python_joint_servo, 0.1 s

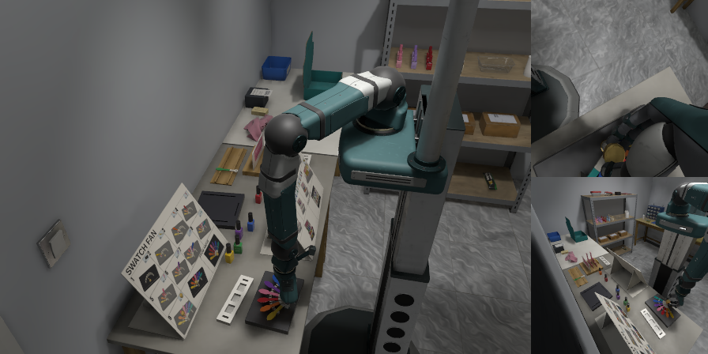R joints -53 85 101 -6 -55, 266 238 78, 18 -57 -80, -24 76 -60, 20, tips 14 28 124, 25 61 126, 6 65 125. Torso joints 993. Base. Camera 105 1110 1193, 20 -77 -60, -97 -23 -3
arm.servo_j([-0.916, 1.480, 1.755, -0.097, -0.958])
arm.gripper.move(0.020)
arm.move_thumb(0.014, 0.028, 0.124)
arm.move_index(0.025, 0.061, 0.126)
arm.move_middle(0.006, 0.065, 0.125)
torso.move(0.993)
base.move(0.000, 0.000, 0.000)

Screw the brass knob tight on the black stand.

arm.servo_j([-0.894, 1.480, 1.745, -0.087, -0.757])
arm.gripper.move(0.005)
arm.move_thumb(0.018, 0.050, 0.117)
arm.move_index(0.022, 0.049, 0.121)
arm.move_middle(0.006, 0.054, 0.121)
